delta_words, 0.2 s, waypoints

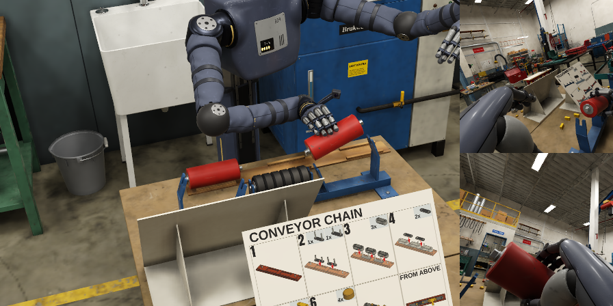R 222 900 1491, 37 38 -85, -19 -86 -47, 57, tips 14 11 124, 21 82 125, 3 83 125, -12 83 121, -27 80 109. L 523 743 1605, -56 78 -29, 28 50 82, 96, tips 15 12 123, 21 -106 124, 4 -106 125, -13 -107 122, -28 -104 102. Camera 1079, -4 53 85, 100 7 0

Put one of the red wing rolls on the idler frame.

R right 7 down 4 near 13 tipnear 3 cw 1 close 15t504547485i500476495m501488497r500495500l500499500 L left 1 away 1 tipaway 0
